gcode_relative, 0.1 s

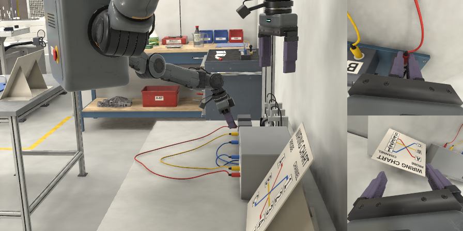R 388 -366 452, 0 0 -100, 0 100 0, 94. L 691 430 53, 32 -18 -93, 48 88 0, 13. Base. Camera -266 -1352 643, 35 90 -26, 93 -37 -3

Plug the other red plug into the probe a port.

T2 G91 G1 X0.5 Y-0.2 Z0.4 A0.0 B0.0 C0.0 S0.0
